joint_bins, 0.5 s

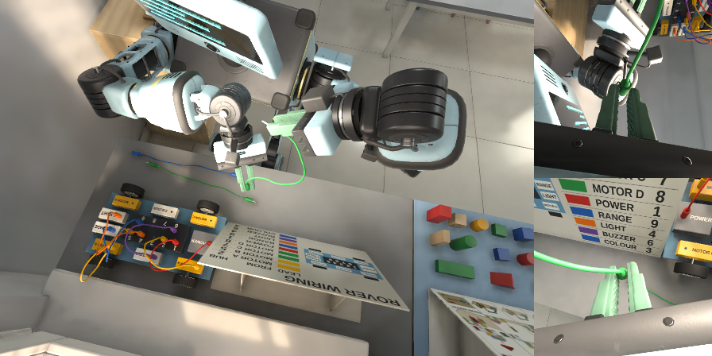R joints 150 -1 -76 94 84 -86 66, 482 148 925, 41 31 -86, 54 -84 -5, 12. L joints 159 44 -58 78 141 -103 143, 449 197 1167, -6 -75 -66, 97 -21 15, 12. Torso joints 181. Base. Camera 713 252 1565, -38 -9 -92, -34 94 5

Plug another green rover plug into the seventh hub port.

143 152 141 117 144 105 113 1 131 138 126 131 113 89 63 0 128 128 128 128
